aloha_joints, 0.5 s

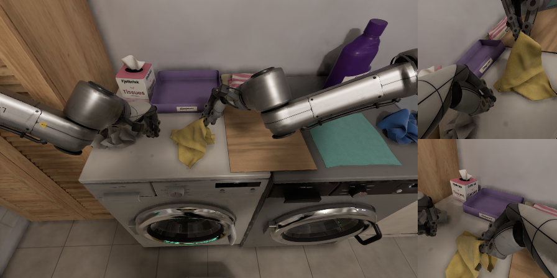R joints 89 55 -103 126 27 -40 126, 576 9 131, -9 49 -87, 99 17 0, 0, tips 17 42 135, 26 53 135, 6 53 136, -11 51 132. L joints 103 69 -130 136 20 -43 106, 548 176 94, 2 -1 -100, -95 32 -3, 0, tips 19 -54 132, 27 -60 137, 6 -50 133, -11 -55 132. Torso joints 705. Base. Head 0 49. Camera 134 1 550, 66 0 -75, 0 -100 0
[1.802, 1.198, -2.268, 2.368, 0.352, -0.754, 1.852, 0.00, 0.019, -0.054, 0.132, 0.027, -0.060, 0.137, 0.006, -0.050, 0.133, -0.011, -0.055, 0.132, 1.557, 0.959, -1.805, 2.207, 0.477, -0.702, 2.201, 0.00, 0.017, 0.042, 0.135, 0.026, 0.053, 0.135, 0.006, 0.053, 0.136, -0.011, 0.051, 0.132, 0.705, 0.000, 0.000, 0.000, 0.000, 0.851]

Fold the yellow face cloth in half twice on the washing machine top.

[1.810, 1.171, -2.255, 2.387, 0.373, -0.777, 1.863, 0.00, 0.018, -0.044, 0.133, 0.025, -0.058, 0.135, 0.006, -0.058, 0.135, -0.011, -0.060, 0.132, 1.527, 0.977, -1.797, 2.174, 0.465, -0.661, 2.187, 0.00, 0.021, 0.075, 0.121, 0.021, 0.036, 0.127, 0.006, 0.043, 0.131, -0.011, 0.052, 0.132, 0.705, 0.000, 0.000, 0.000, 0.001, 0.852]
